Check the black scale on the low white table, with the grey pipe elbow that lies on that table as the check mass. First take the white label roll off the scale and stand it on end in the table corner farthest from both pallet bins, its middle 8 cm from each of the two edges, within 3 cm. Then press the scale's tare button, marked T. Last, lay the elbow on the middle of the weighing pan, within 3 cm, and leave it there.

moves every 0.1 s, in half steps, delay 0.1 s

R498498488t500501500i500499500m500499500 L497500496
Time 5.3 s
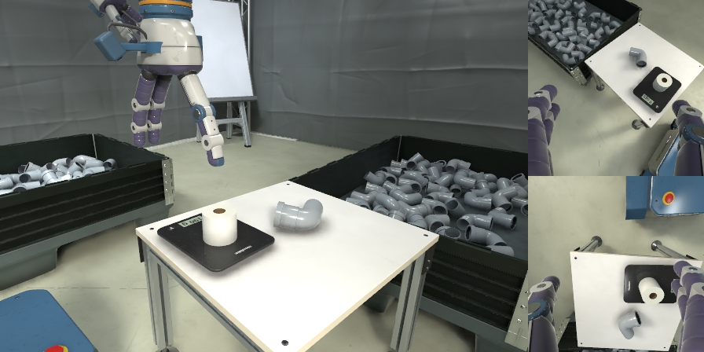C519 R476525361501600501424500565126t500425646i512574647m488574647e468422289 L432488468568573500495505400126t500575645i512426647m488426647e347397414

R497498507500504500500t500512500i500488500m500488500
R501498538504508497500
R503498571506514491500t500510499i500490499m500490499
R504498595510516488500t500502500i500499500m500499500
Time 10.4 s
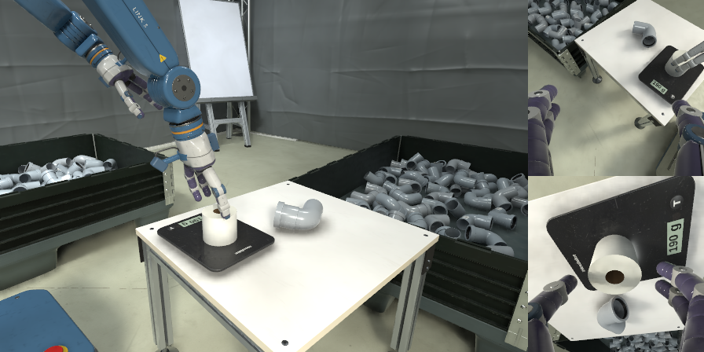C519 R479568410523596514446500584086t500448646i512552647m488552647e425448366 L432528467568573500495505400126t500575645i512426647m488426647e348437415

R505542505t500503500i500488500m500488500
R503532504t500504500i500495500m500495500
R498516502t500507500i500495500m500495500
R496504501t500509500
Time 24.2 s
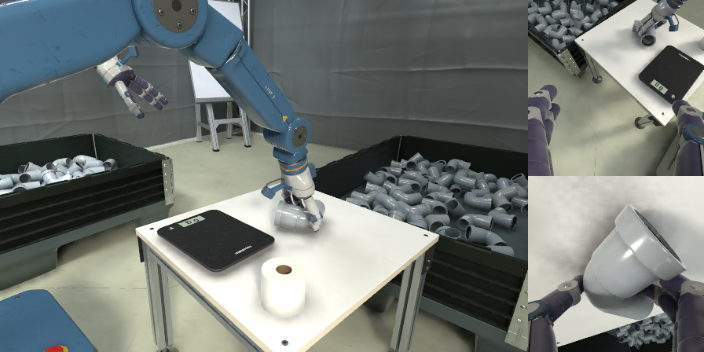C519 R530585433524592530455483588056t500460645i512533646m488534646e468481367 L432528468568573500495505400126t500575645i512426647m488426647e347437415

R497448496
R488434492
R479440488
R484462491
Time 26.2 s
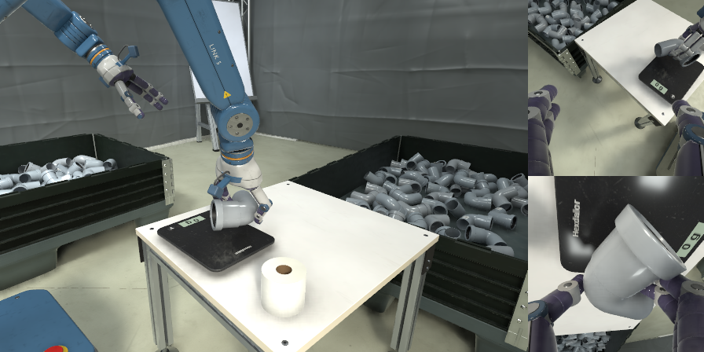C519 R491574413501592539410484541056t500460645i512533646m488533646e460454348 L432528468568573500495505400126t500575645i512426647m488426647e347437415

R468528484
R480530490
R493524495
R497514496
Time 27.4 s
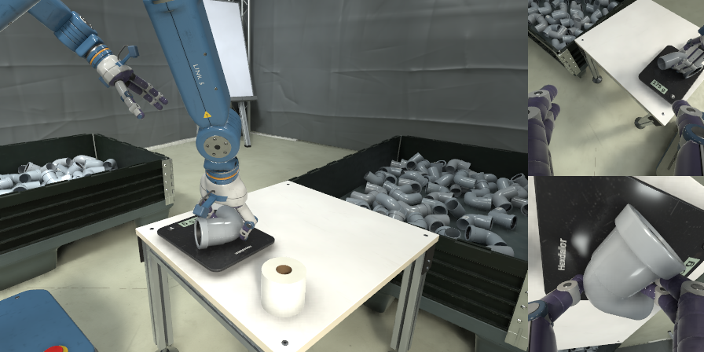C519 R485581410499592539409483538058t500459645i512534647m488534646e461457350 L432528468568573500495505400126t500575645i512426647m488426647e347437415

Rt500488500i500515500m500515500
Rt500492500i500515500m500514500
Rt500497500i500509500m500509500
Rm500502500
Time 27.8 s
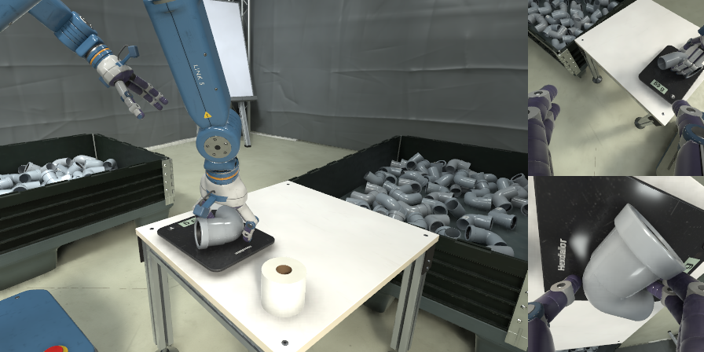C519 R485581410499592539409483538082t500449645i512548647m488548647e461457350 L432528468568573500495505400126t500575645i512426647m488426647e347437415

hold
R498496498t500501500
R498480492
R499462482
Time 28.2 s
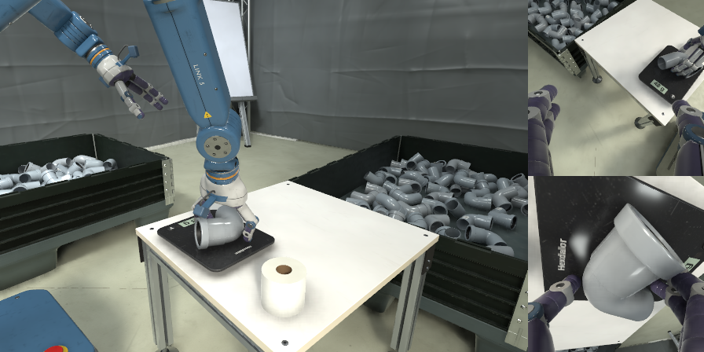C519 R485581410499592539409483538081t500450645i512549647m488548647e461457350 L432528468568573500495505400126t500575645i512426647m488426647e347437415

R499442474
R500428467
R501424465
R501426465
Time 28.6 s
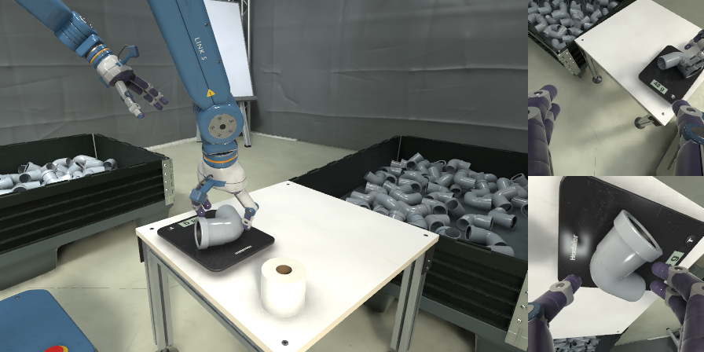C519 R485570406499592539409483538081t500451645i512549647m488548647e460451339 L432528468568573500495505400126t500575645i512426647m488426647e347437415

R502438469
R501448471
R500468480
hold
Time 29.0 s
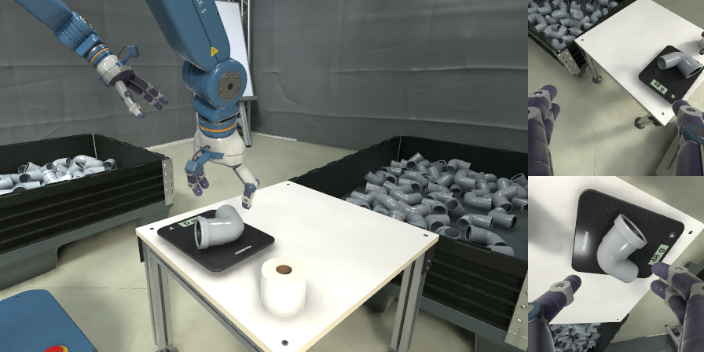C519 R485557400499592539409483538081t500451645i512549647m488548647e458446323 L432528468568573500495505400126t500575645i512426647m488426647e347437415

hold
hold
hold
hold
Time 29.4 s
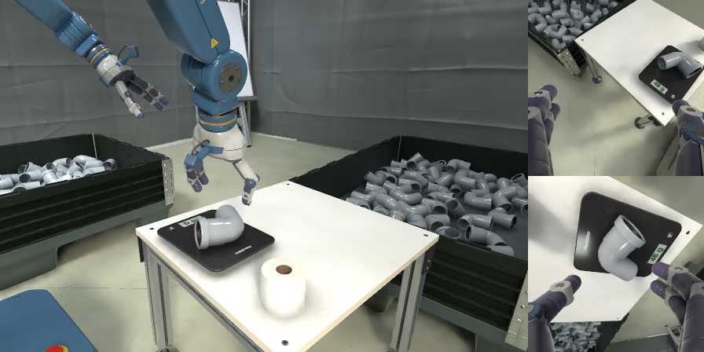C519 R485556400499592539409483538081t500451645i512549647m488548647e457445322 L432528468568573500495505400126t500575645i512426647m488426647e347437415

hold
hold
hold
hold
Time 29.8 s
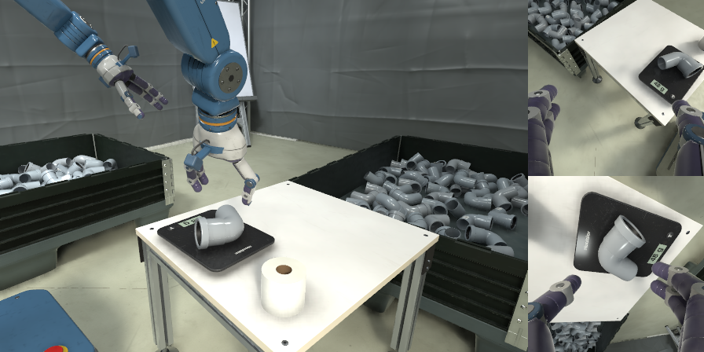C519 R485556400499592539409483538081t500451645i512549647m488548647e457445322 L432528468568573500495505400126t500575645i512426647m488426647e347437415

hold
hold
hold
hold
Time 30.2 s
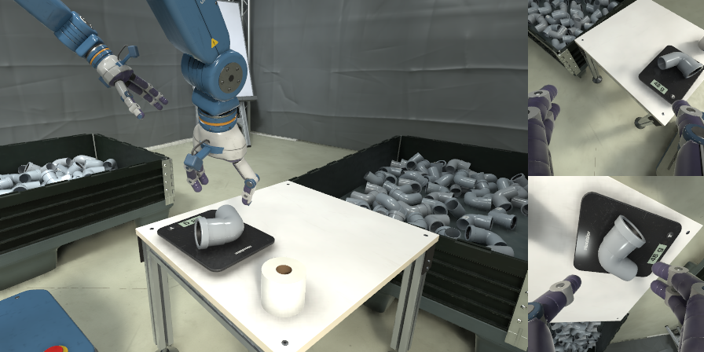C519 R485556400499592539409483538081t500451645i512549647m488548647e457445322 L432528468568573500495505400126t500575645i512426647m488426647e347437415

done
